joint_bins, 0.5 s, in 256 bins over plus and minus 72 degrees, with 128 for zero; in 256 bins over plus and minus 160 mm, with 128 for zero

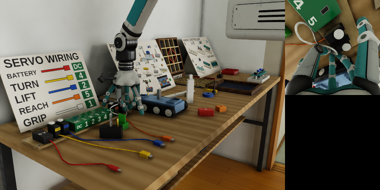R joints -8 70 74 0 36 82, 668 85 34, 0 0 -100, 28 -96 0, 11, tips 0 -13 146, 93 -30 143, 9 13 147, -8 8 145, -93 -30 143. Torso joints 799. Base. Camera -129 661 342, 75 -61 -26, -64 -77 0

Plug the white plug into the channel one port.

127 118 136 128 130 117 0 128 127 129 132 127 125 129 129 129 127 129 129 124 127 125 128 128 128 128
